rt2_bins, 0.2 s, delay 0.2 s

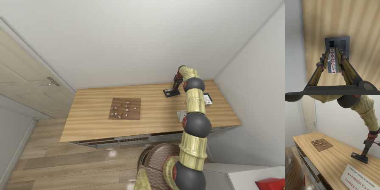R 832 28 913, 0 0 -100, -87 -49 0, 28. Base. Camera 52 210 1833, 53 14 -84, 26 -96 0

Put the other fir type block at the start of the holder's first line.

0 100 162 129 128 127 89 200 128 128 128
